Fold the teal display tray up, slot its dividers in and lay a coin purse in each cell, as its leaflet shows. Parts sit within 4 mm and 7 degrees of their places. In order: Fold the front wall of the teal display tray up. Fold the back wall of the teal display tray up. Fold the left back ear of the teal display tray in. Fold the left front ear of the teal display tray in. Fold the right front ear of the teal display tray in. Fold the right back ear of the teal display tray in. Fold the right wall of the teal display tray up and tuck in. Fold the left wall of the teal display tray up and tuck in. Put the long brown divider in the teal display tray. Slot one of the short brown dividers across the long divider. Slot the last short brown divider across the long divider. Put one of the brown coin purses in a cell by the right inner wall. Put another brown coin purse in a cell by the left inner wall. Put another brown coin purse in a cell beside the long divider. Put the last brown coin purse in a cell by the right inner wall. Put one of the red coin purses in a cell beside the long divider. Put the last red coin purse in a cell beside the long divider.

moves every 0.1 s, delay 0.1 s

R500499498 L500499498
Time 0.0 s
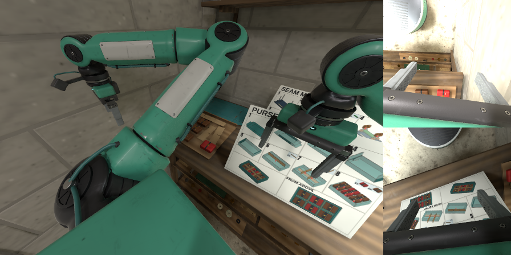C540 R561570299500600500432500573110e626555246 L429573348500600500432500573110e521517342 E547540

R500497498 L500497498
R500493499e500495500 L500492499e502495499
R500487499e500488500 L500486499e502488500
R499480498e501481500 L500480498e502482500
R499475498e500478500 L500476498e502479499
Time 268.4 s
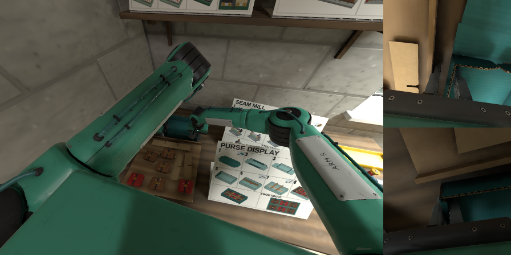C549 R512669372502599510403500523009e575575312 L457668376502600506523494597024e499541332 E517549

R501499498
R501498498
hold
hold
R500498498
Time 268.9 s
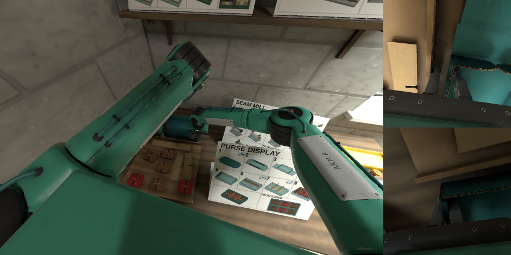C550 R512669371502599510403500523009e576575311 L457668375502600506523494597024e499540331 E517549

R500498499500500500514
R500498499500500500508 L500500499
R500497499
hold
hold
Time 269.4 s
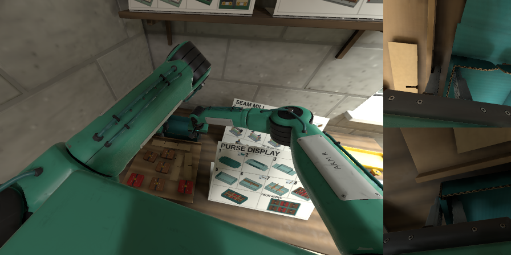C550 R512668371503599510403500523017e575574311 L457668375502600506523494597024e499540331 E517549

hold
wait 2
R500487499
R500474500
R501467501
R502470500e504482501
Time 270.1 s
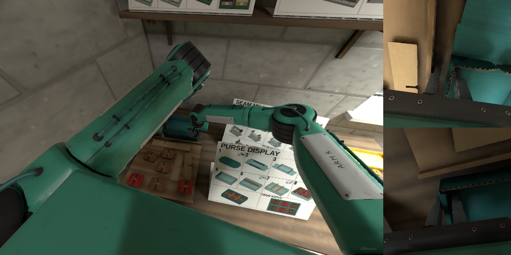C550 R511663372503599510403500523017e577571312 L457668375502600506523494597024e499540331 E517549

R501481500
hold
hold
hold
R500499500500500500483
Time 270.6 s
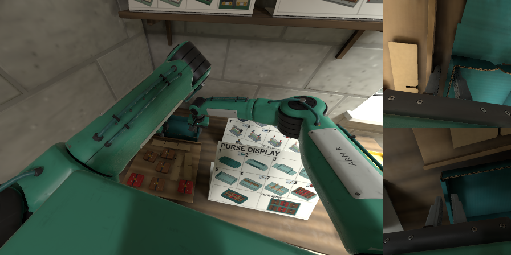C550 R512655372503599510403500523017e578566312 L457668375502600506523494597024e499540331 E517549

R500499501
R499499502499500501500
R499499502
R499499502499500500500
R499500502499500500500
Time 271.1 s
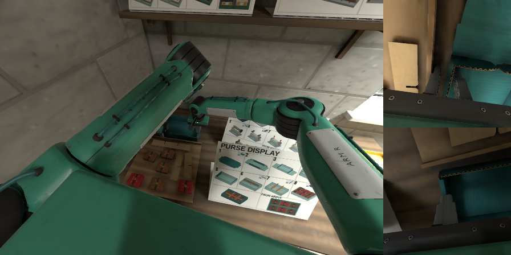C550 R511655373502600509403500523000e577567312 L457668375502600506523494597024e499540331 E517549

R499500502499500500500
R499500502499500500500
R499501501
R500503500
R501504499
